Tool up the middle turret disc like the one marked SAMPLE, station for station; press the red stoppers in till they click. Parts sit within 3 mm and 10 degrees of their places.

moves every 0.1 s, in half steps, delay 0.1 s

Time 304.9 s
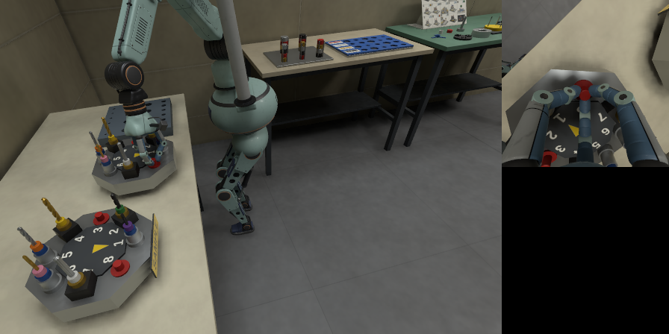C539 R414623415506598480417494444011t500484646i513507646m490505645e433507492

Rt500521488i473484480m524486482
Rt500522487i472483478m525485480
R500504500
R500498500t500522488
R500496500
R500494500t500519489i475484481m522486483
R500494500499500502500t500515492i480487486m518489488
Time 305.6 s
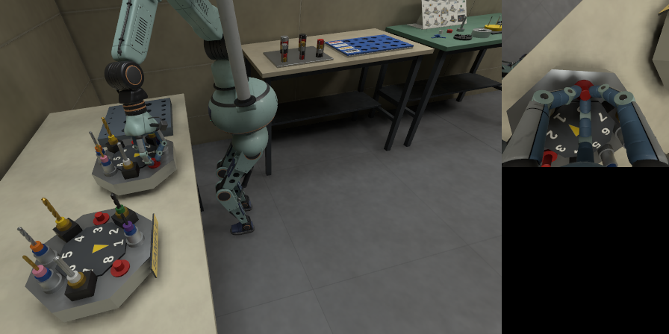C539 R415623415507598480417494444011t500485646i512507646m490506645e433507492

Rt500518491i477485484m520488486
Rt500520489i475484481m523487483
Rt500522487i472483478m526485479
R500496500t500517491i478486485m520488486
Rt500506497i492495496m507496496
Rt500499500i501501500m499501500
Rt500497500i503502500m497502500
Rt500495500i504502500m496502500
Rt500483500i516509499m483510500
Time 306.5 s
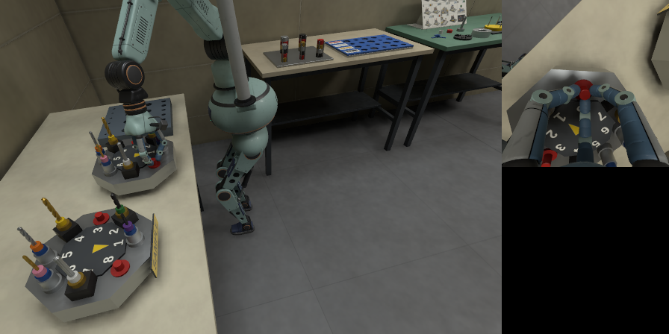C539 R415622415506598480417493444016t500482646i514509647m488506646e433507492

Rt500479500i519510500m480512501
Rt500485500i515509500
hold
Rm493504501
R500498500m494504501
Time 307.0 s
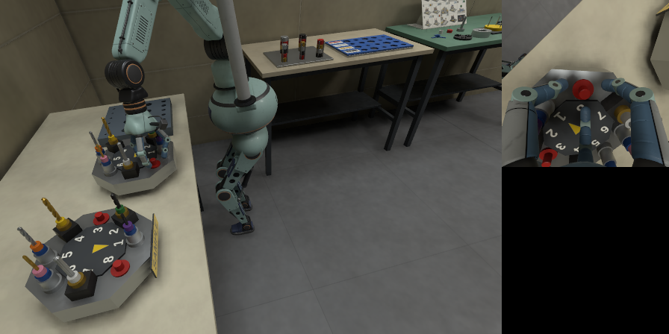C539 R415622415506598480417493444056t500462646i532519647m471517646e434506492

R499478502m493504501
R498452504
R493422510m500499500
R489406519503500499500
R480404533504500500500m503498500
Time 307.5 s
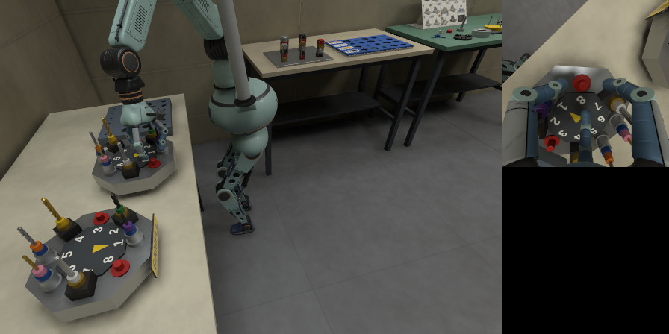C539 R414612416506598480417493444062t500462646i532519647m464521647e435502497

R474410545508500502500
R468418556510500502500
R462424564512500503500
R458434571515500505500
R456442576517500506500
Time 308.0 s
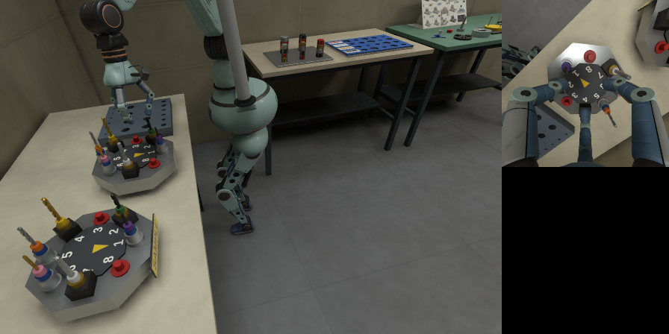C539 R406588429504599486417495444060t500462646i533519647m467519647e438493511

R454448580518500504500
R455454578516500503500
R462474564510500502500
R472496546507500503500
R485508524
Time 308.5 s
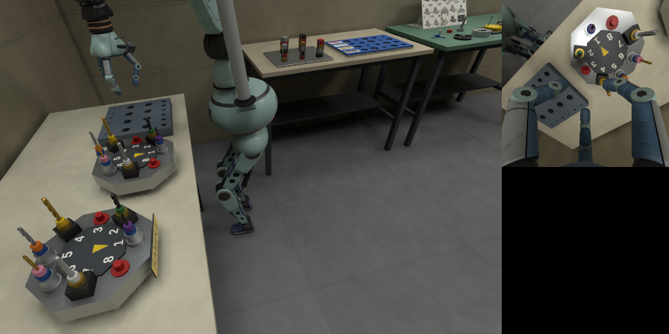C539 R396576448501600497418499443059t500462646i533519647m467519647e439489522

R495510506
R500508500
hold
R500500500
hold
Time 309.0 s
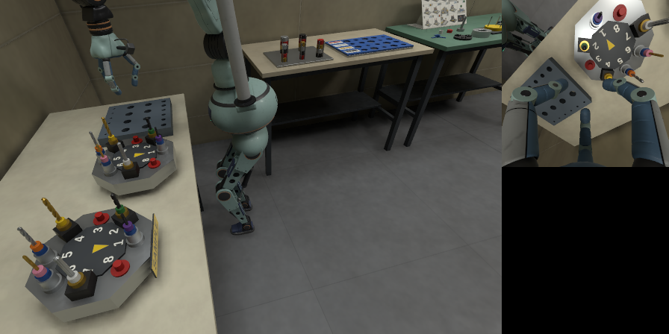C539 R393577452500600500418500443059t500462646i533519647m467519647e439489522

hold
hold
hold
hold
hold
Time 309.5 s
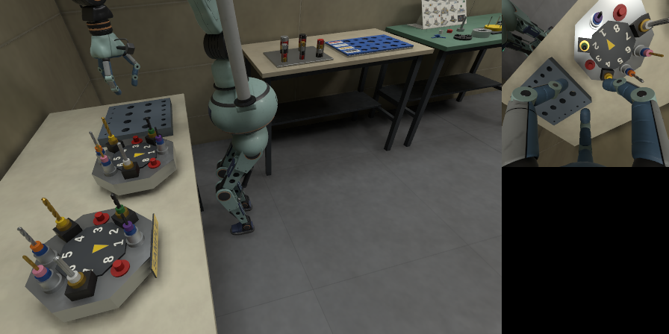C539 R393577452500600500418500443059t500462646i533519647m467519647e439489522

hold
hold
hold
hold
hold
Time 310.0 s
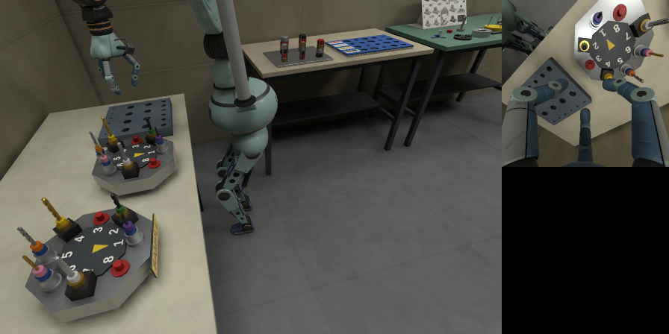C539 R393577452500600500418500443059t500462646i533519647m467519647e439489522

done
